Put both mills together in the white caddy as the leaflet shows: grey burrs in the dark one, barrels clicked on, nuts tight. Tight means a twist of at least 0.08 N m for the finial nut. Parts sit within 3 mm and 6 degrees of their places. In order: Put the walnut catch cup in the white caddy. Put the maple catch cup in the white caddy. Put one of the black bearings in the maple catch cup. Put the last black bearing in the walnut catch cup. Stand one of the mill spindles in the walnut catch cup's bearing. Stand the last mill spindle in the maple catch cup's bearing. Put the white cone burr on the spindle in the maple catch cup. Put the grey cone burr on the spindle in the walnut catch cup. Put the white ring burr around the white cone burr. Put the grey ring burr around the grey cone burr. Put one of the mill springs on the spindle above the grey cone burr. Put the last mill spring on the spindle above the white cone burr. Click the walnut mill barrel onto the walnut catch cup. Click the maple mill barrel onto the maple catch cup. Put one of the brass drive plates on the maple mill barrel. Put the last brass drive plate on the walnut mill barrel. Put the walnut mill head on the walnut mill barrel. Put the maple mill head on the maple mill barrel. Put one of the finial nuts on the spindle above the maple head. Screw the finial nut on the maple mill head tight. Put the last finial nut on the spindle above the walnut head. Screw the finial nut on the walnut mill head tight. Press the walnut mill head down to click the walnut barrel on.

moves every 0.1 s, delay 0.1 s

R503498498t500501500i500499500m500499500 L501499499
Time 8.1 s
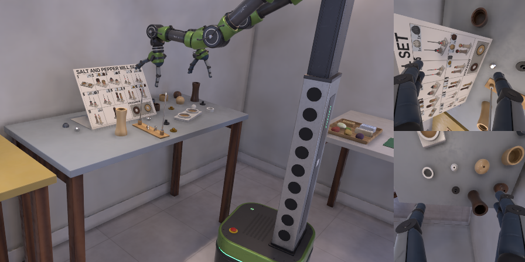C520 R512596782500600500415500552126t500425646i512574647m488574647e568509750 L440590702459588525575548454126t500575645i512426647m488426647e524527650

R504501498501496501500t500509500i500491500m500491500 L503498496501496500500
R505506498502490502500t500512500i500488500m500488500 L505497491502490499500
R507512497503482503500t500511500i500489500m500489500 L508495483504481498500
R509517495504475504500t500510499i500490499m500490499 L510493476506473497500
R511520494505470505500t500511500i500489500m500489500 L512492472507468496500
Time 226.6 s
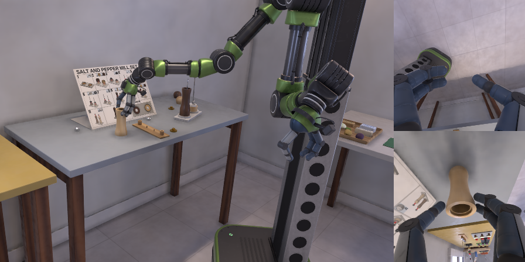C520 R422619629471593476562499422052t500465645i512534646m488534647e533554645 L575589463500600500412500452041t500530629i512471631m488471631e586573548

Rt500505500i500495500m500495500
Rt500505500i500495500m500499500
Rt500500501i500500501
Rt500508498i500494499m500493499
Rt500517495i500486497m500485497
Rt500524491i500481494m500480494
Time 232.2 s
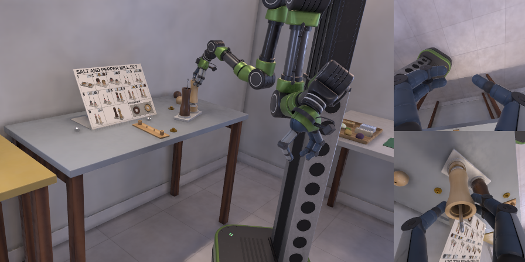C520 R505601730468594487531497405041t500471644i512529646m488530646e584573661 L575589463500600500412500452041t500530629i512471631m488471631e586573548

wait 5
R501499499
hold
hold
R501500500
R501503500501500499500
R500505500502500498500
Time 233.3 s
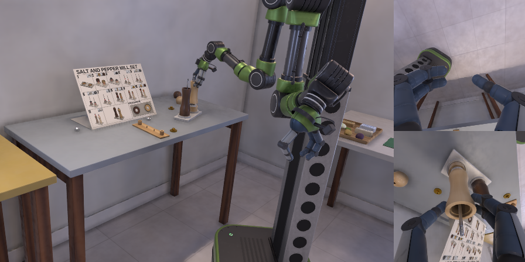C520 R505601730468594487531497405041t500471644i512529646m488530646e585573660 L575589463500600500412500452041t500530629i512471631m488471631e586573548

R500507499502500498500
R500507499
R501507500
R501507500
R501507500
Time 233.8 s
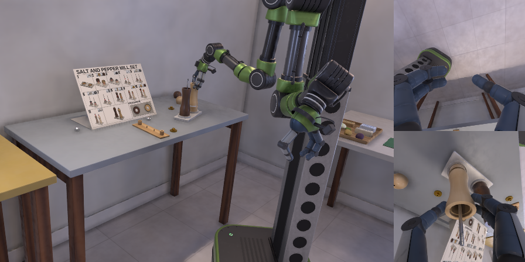C520 R505604730470595489531498405041t500471644i512529646m488530646e585573660 L575589463500600500412500452041t500530629i512471631m488471631e586573548

R501507500
R501505500
R501503500
hold
R501499500
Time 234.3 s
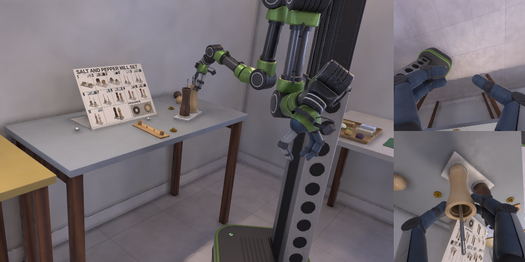C520 R505606730470595489531499405041t500471644i512529646m488530646e585573659 L575589463500600500412500452041t500530629i512471631m488471631e586573548

hold
hold
hold
hold
hold
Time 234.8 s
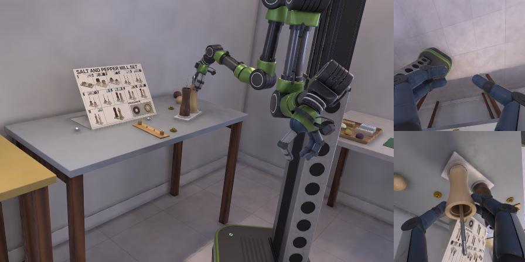C520 R505606730470595489531498405041t500471644i512529646m488530646e585573659 L575589463500600500412500452041t500530629i512471631m488471631e586573548

Rt500517496i500484496m500483496
Rt500507499i500494499m500493499
Rt500499500i500501500m500501500
Rt500498500i500502500m500502500
Rt500497500i500503500m500503500
Rt500497500i500504500m500504500
R500500500t500488500i500512500m500511500
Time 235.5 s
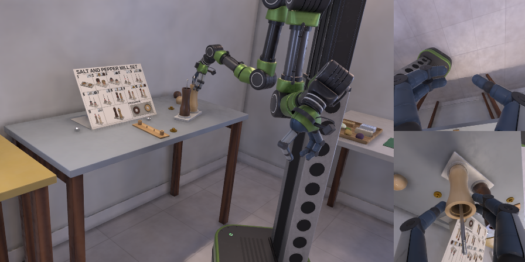C520 R505606730470595489531499405048t500468645i512532646m488533647e585573659 L575589463500600500412500452041t500530629i512471631m488471631e586573548

Rm500510500
Rm500507500
hold
R501499500
R502492500
R503484500t500499501
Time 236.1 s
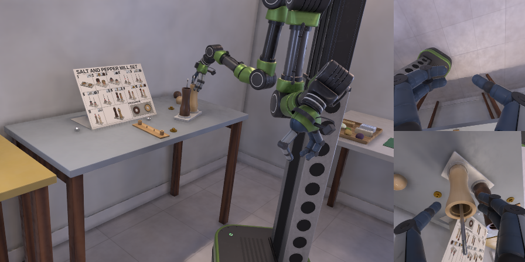C520 R505606730470595489531498405069t500457645i512543646m488543647e585573659 L575589463500600500412500452041t500530629i512471631m488471631e586573548

R506475502
R510469504
R507463504501500498500
R498461503501499496500
R475466500502499493500
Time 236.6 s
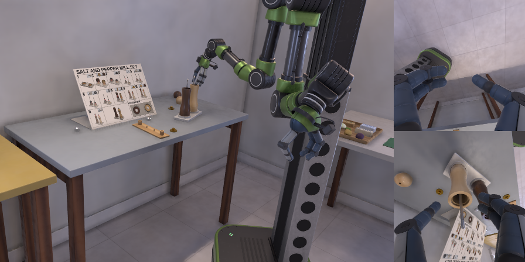C520 R507596731470595489531499405070t500455646i512543646m488543647e584573661 L575589463500600500412500452041t500530629i512471631m488471631e586573548

R452478498503498491500
R439502502503499489500
R438527508503499489500
R447548515503500490500
R458561520503500491500
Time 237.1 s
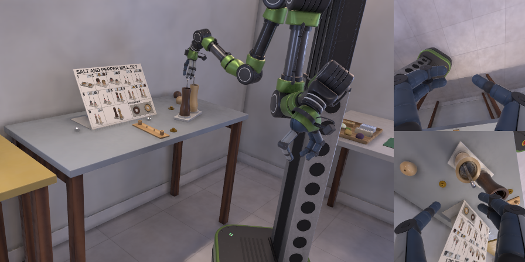C520 R490591733483598492533498405070t500455646i512543646m488543647e568569672 L575589463500600500412500452041t500530629i512471631m488471631e586573548

R468568524504500492500
R476571526504501492500
R481572525504501493500
R485570523504501494500
R490559516504500496500
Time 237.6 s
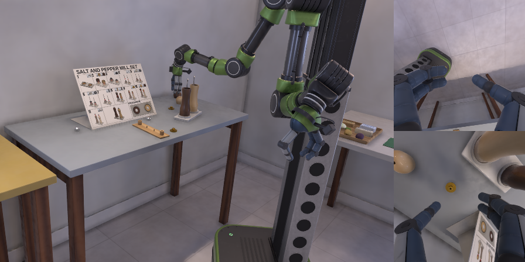C520 R476618742496600496532497405070t500455646i512543646m488543647e555564679 L575589463500600500412500452041t500530629i512471631m488471631e586573548

R496545509
R500527504
hold
hold
R502500500500500500500
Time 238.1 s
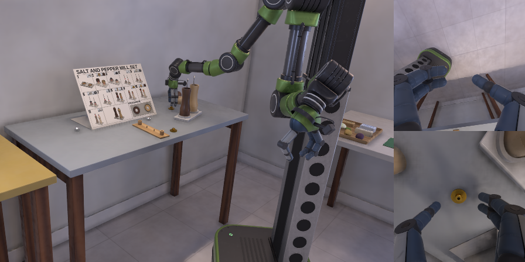C520 R473636747500600499532499405070t500455646i512543646m488543647e548559684 L575589463500600500412500452041t500530629i512471631m488471631e586573548

hold
R501500500
hold
hold
R501506500t500507500i500492500m500492500
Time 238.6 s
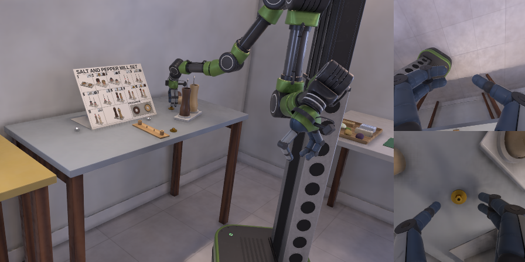C520 R473636747500600499532499405070t500455646i512543646m488543647e548559684 L575589463500600500412500452041t500530629i512471631m488471631e586573548

R501512500t500512500i500488500m500488500
R500517500i500488500m500488500
R500515500t500512500i500488500m500488500
R500510500t500502500i500499500m500499500
R501505499t500507498i500496499m500495499
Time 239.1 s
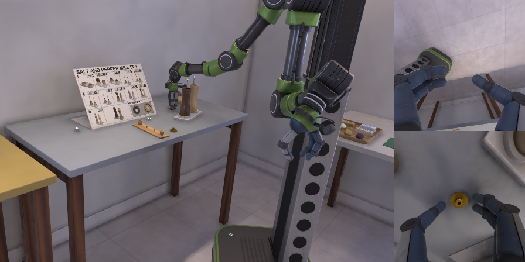C520 R473641747501600499532499405047t500467646i512531647m488531647e546558685 L575589463500600500412500452041t500530629i512471631m488471631e586573548

Rt500504500i500497500m500496500
Rt500505500i500495500m500495500
Rt500504500m500496500
Rt500502500i500499500m500499500
Rt500509498i500494499m500493499
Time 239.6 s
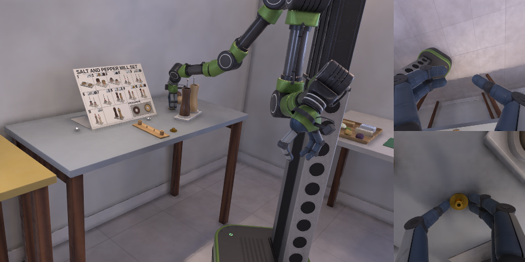C520 R473642747500600499532499405034t500475645i512525646m488525647e546558685 L575589463500600500412500452041t500530629i512471631m488471631e586573548

Rt500505500i500496500m500495500
Rt500504500i500496500
Rt500503501i500497501m500496501
Rt500504500i500496500m500496500
Rt500504500i500496500m500495500
Rt500505500i500495500m500494500
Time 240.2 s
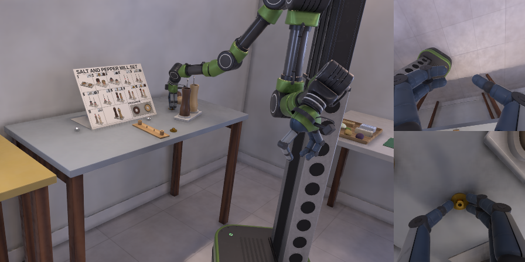C520 R473642747500600499532499405022t500481645i512520647m488519647e546558685 L575589463500600500412500452041t500530629i512471631m488471631e586573548

Rt500505500i500500501m500499500
Ri500501500
Rt500503499i500496499m500495498
Rt500509496i500491497m500489496
Rt500512494i500488496m500487495
R501500500t500507496i500492497m500491496
Rt500498499i500499499m500499499
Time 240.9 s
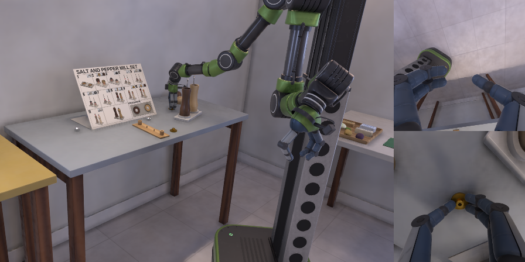C520 R473642747500600499532499405017t500484645i512518647m488518647e546558685 L575589463500600500412500452041t500530629i512471631m488471631e586573548

Rt500492500i500504499m500505499
Rt500491501i500506500m500506500
R500500500t500491501m500506500
R500501500
R500501499t500499500i500501500m500501500
R501501499
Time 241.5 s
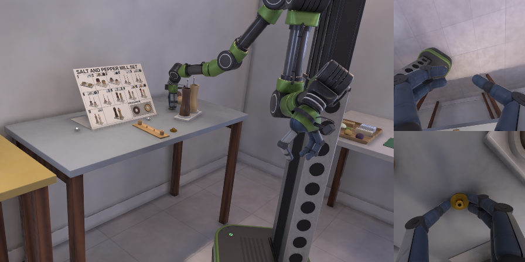C520 R473643747500600499532499405032t500474645i512523647m488523647e546557685 L575589463500600500412500452041t500530629i512471631m488471631e586573548

hold
Rt500501500
R501499500
hold
Rt500505500i500495500m500495500
hold
Rt500505500
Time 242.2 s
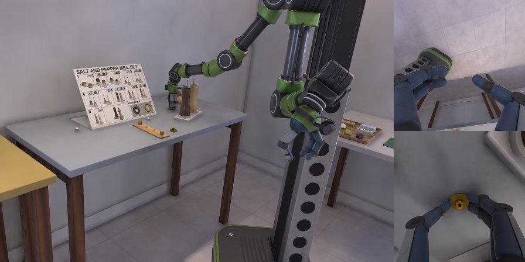C520 R473643747500600499532499405028t500477646i512522647m488522647e546557685 L575589463500600500412500452041t500530629i512471631m488471631e586573548

Rt500503499i500498499m500498499
Rt500505498i500496499m500497499
Rt500507498i500495499m500495499
hold
Ri500496499
Rt500503499i500496499m500496499
Rt500503499i500495499
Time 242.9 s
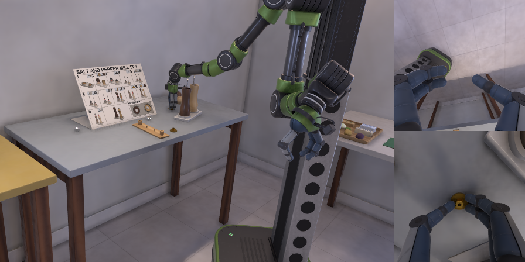C520 R473642747500600499532499405018t500483644i512519646m488518646e546557685 L575589463500600500412500452041t500530629i512471631m488471631e586573548

Rt500504498i500495498m500495498
hold
Rt500506498i500493498m500494498
R501499500
R501498500t500508498i500492498m500493498
R501496500
R501493500t500508497i500492497
R501490500
R501488499
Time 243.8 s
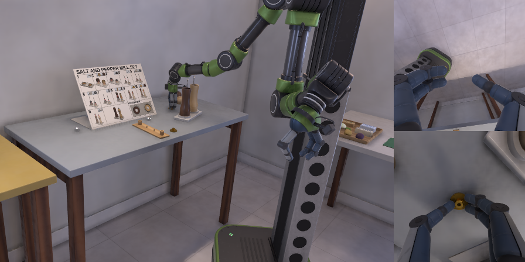C520 R473642747501600499532499405018t500483644i512518646m488517646e546558685 L575589463500600500412500452041t500530629i512471631m488471631e586573548

R501491499
hold
hold
hold
R501488500
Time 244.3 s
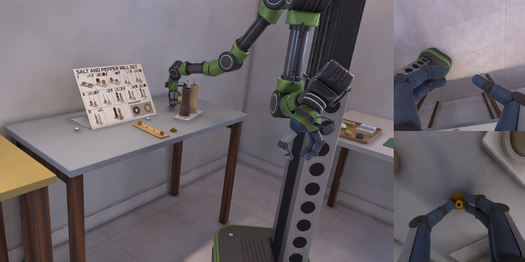C520 R473639747500600499532499405018t500483644i512518646m488517646e547558684 L575589463500600500412500452041t500530629i512471631m488471631e586573548

R503476499
R508458495
R514446491
R520437486500500499500t500509496i500492497m500492497
R524432482t500511496i500491497m500491497
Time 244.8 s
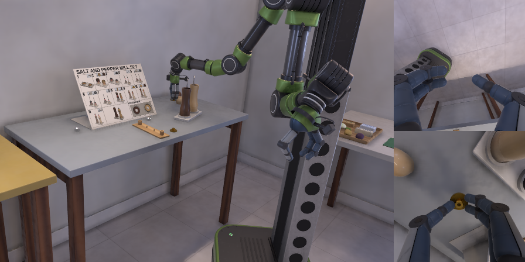C520 R475625745500600499532499405018t500483644i512518646m488517646e551561681 L575589463500600500412500452041t500530629i512471631m488471631e586573548

R528431479500500498500t500513495i500489496m500490496
R530431477500500498500m500489496
R532433476500500497500
R534435476
R535438476
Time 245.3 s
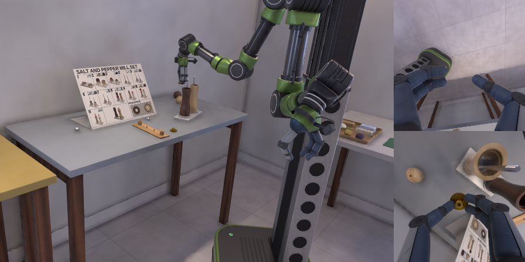C520 R487597737502600500532500405018t500483644i512518646m488517646e560566675 L575589463500600500412500452041t500530629i512471631m488471631e586573548

R534444478500500498500
R527465483
R519487489500500498500
R511501494
Rt500511496i500491497m500491497
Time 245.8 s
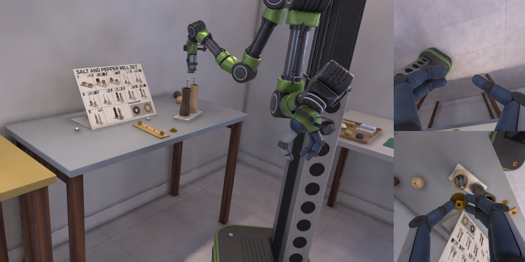C520 R498582729504600501532500405018t500483644i512518646m488517646e564568672 L575589463500600500412500452041t500530629i512471631m488471631e586573548

R502501499499500499500t500509497i500493497m500493498
R501500500
hold
hold
R503500500
